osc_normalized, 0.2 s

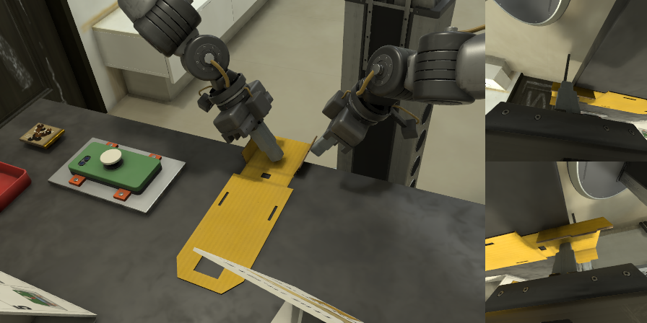R 364 -9 18, -11 54 -83, -98 -20 0, 0. L 315 53 23, 11 -56 -82, 98 20 0, 0. Base. Camera 863 366 570, -55 -50 -67, -60 79 -10

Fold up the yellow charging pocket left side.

[0.000, 0.000, 0.000, 0.000, 0.000, 0.000, 1.00, 0.007, -0.041, 0.009, 0.045, 0.006, -0.005, 1.00, 0.000, 0.000, 0.000]
